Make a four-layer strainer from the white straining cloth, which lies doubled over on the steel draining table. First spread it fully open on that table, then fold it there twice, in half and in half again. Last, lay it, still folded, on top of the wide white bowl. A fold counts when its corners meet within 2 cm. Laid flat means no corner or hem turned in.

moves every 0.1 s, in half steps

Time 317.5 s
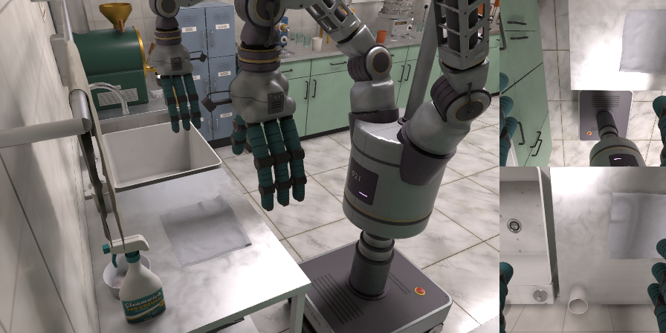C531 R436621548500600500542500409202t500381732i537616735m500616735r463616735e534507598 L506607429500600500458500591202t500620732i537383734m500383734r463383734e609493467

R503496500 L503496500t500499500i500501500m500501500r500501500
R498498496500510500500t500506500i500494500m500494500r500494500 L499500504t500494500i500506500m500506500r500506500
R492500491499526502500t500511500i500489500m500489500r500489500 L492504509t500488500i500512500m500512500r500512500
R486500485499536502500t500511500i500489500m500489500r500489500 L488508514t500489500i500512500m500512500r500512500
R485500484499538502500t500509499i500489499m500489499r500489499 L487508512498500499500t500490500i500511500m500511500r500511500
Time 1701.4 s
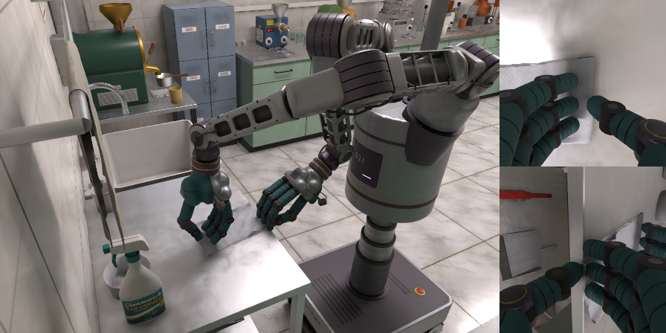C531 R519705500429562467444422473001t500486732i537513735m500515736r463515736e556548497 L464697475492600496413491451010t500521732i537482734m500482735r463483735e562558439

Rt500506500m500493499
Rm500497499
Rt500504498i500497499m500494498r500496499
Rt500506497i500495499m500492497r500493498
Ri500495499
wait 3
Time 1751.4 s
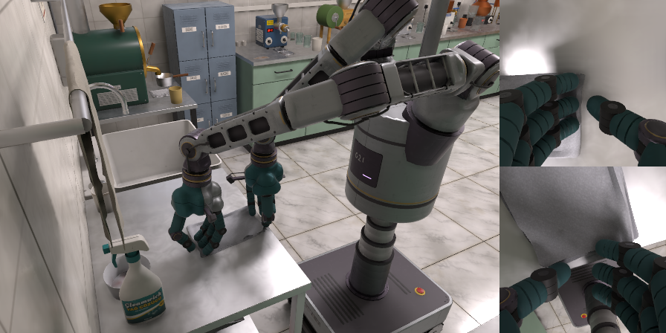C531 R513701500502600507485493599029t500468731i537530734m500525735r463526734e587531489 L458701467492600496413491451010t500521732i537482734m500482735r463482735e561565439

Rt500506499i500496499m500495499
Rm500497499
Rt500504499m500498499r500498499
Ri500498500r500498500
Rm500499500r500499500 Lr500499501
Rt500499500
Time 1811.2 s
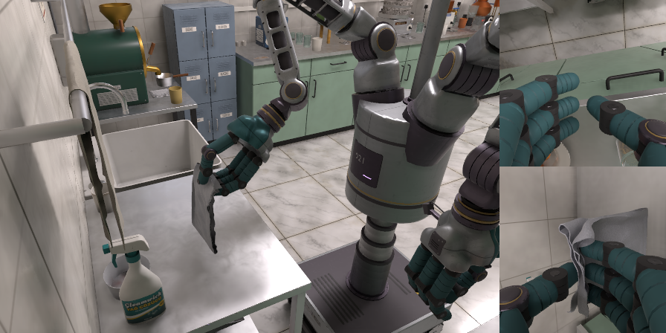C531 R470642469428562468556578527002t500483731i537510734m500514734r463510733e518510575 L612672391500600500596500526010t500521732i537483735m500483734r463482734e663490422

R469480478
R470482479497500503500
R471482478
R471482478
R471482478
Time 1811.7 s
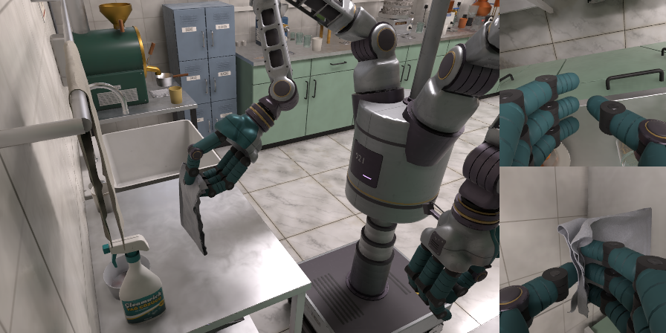C531 R462638462428561467555579526002t500483731i537510734m500514734r463510733e518510574 L612672391500600500596500526010t500521732i537483735m500483734r463482734e663490422

R473484479
R473484479
R473484479
R475486481
R477488480
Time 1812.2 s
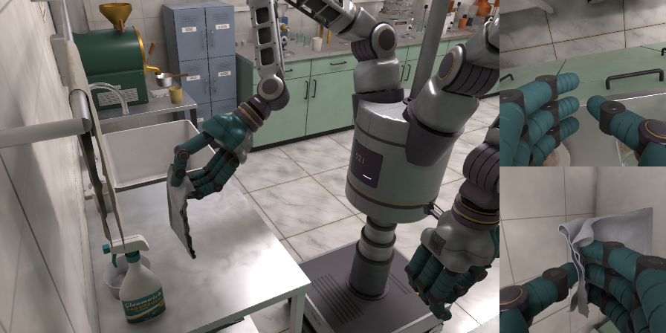C531 R454636456428561467555579526002t500483731i537510734m500514734r463510733e518511571 L612672391500600500596500526010t500521732i537483735m500483734r463482734e663490422

R476488479
R476490479497498503500
R479494482
R489494491499500502500
R498494499
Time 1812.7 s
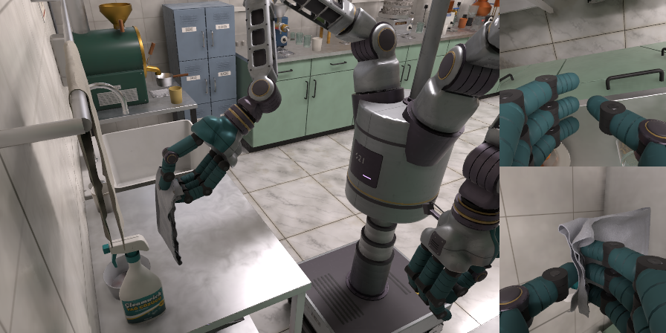C531 R448634450428560467554580526002t500483731i537510734m500514734r463510733e518513568 L612672391500600500596500526010t500521732i537483735m500483734r463482734e663490422

hold
hold
hold
hold
R500496503
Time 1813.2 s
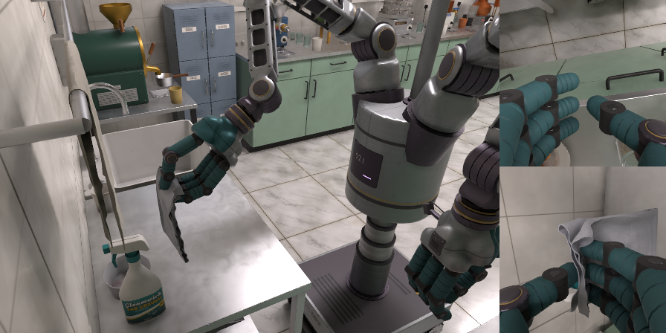C531 R449634450427560467554580526002t500483731i537510734m500514734r463510733e518513568 L612672391500600500596500526010t500521732i537483735m500483734r463482734e663490422

hold
hold
hold
hold
hold
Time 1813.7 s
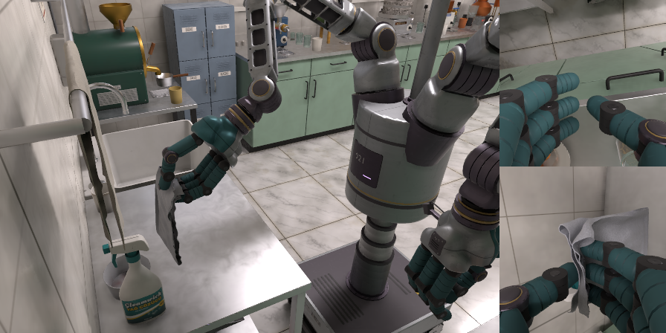C531 R448634450427560467554580526002t500483731i537510734m500514734r463510733e518513568 L612672391500600500596500526010t500521732i537483735m500483734r463482734e663490422

hold
hold
hold
hold
hold
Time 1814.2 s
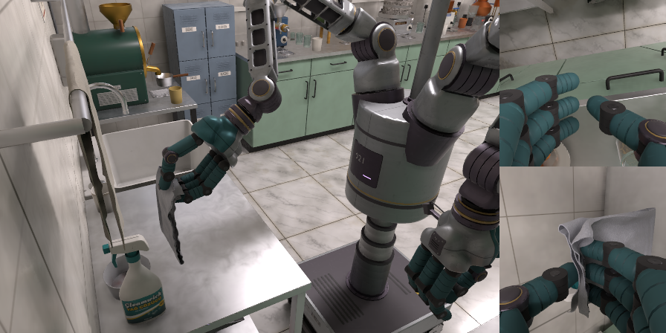C531 R448634450427560467554580526002t500483731i537510734m500514734r463510733e518513568 L612672391500600500596500526010t500521732i537483735m500483734r463482734e663490422

hold
hold
hold
hold
hold
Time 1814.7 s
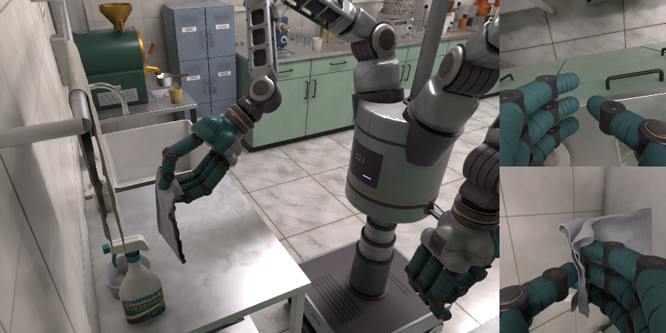C531 R448634450427560467554580526002t500483731i537510734m500514734r463510733e518513568 L612672391500600500596500526010t500521732i537483735m500483734r463482734e663490422

hold
hold
hold
hold
hold
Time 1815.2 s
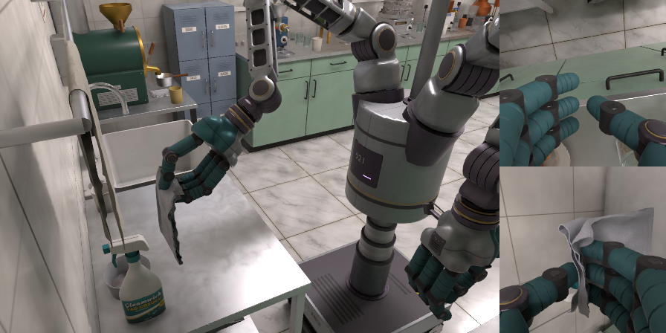C531 R448634450427560467554580526002t500483731i537510734m500514734r463510733e518513568 L612672391500600500596500526010t500521732i537483735m500483734r463482734e663490422

hold
hold
hold
hold
hold
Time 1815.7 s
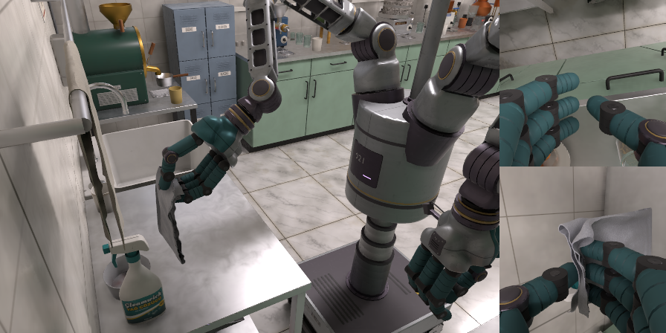C531 R448634450427560467554580526002t500483731i537510734m500514734r463510733e518513568 L612672391500600500596500526010t500521732i537483735m500483734r463482734e663490422

hold
hold
hold
hold
R479492490
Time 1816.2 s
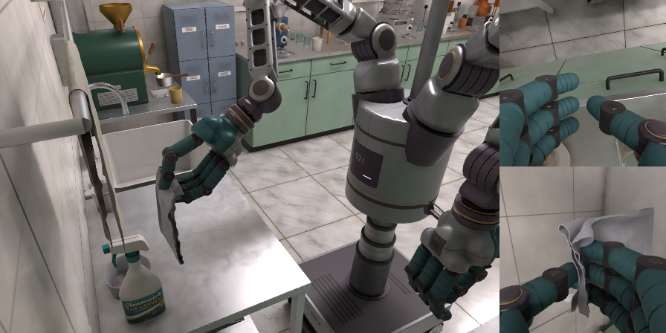C531 R448634450427560467554580526002t500483731i537510734m500514734r463510733e518513568 L612672391500600500596500526010t500521732i537483735m500483734r463482734e663490422

R459490477499500502500
R448490471499500502500
R453490472
R454486473497500503500
R457488473
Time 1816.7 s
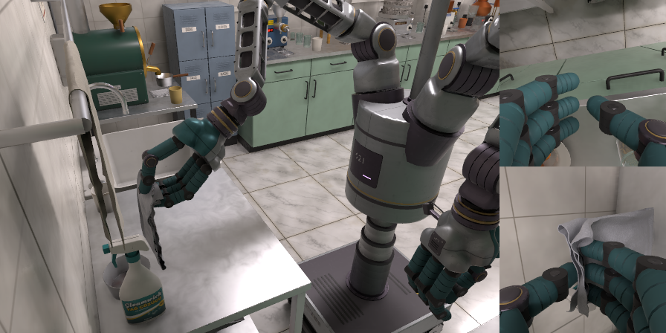C531 R436633443427559467554580526002t500483731i537510734m500514734r463510733e517518563 L612672391500600500596500526010t500521732i537483735m500483734r463482734e663490422

R459490475496498505500
R459490475
R462492477
R463490479497500503500
R465490480498498506500
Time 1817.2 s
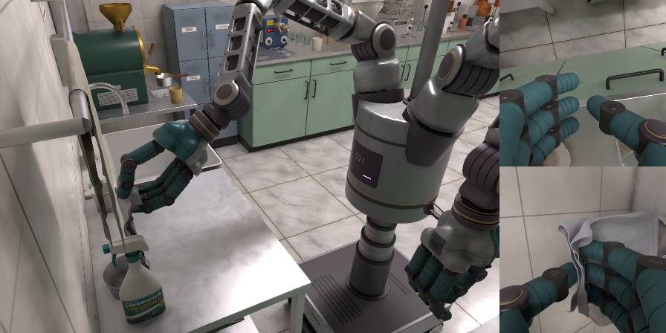C531 R425631436426558466552582525002t500483731i537510734m500514734r463510733e516523558 L612672391500600500596500526010t500521732i537483735m500483734r463482734e663490422

R466494481
R466494484
R469494484497500503500
R473494485496500505500
R476494485
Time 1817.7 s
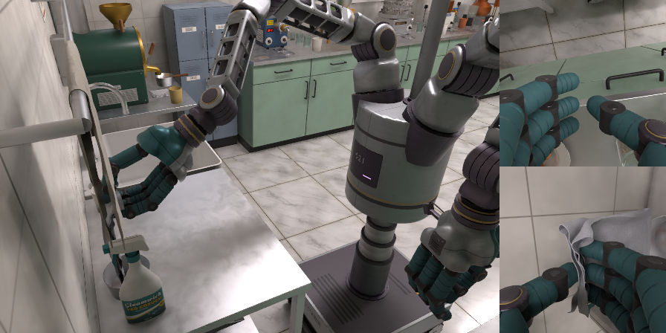C531 R416631431424556466550583524002t500483731i537510734m500514734r463510733e515529554 L612672391500600500596500526010t500521732i537483735m500483734r463482734e663489422

R479494487
R481494489497498503500
R479496490498498506500
R479498490
R482500490497500503500
